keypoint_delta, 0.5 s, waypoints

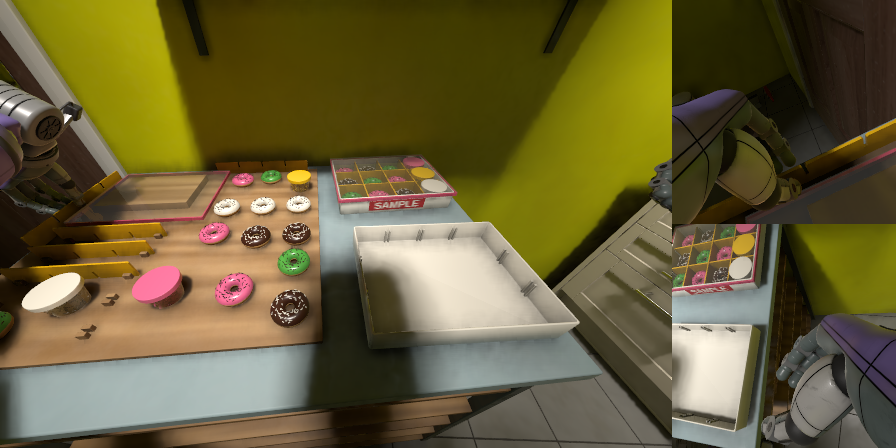R 420 138 219, -65 61 -46, -2 59 81, 39, tips 15 20 124, 21 74 125, 4 74 125, -12 75 122. L -570 276 397, -2 98 21, 100 0 8, 13, tips 15 -33 124, 21 -60 125, 4 -61 125, -12 -62 121. Base. Camera 319, 0 65 76, 100 0 0

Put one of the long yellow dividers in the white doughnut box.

R500500500t500500500i500500500m500500500 L499503500488500500514500502t502479493i499511497m500506498r500507500 B500500500
